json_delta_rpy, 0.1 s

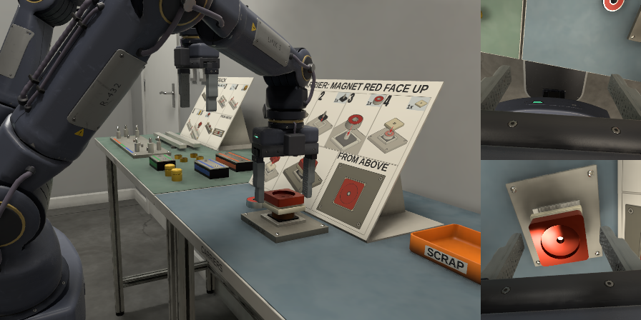R 504 -229 63, 0 0 -100, 98 -22 0, 86. L 446 -5 214, 0 0 -100, 0 -100 0, 110. Camera 36 -797 275, 54 82 -20, 84 -55 1

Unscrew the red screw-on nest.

{"right": {"position": {"x": -0.4, "y": 0.1, "z": 0.4}, "rotation": {"roll": 0.0, "pitch": 0.0, "yaw": -11.5}}}
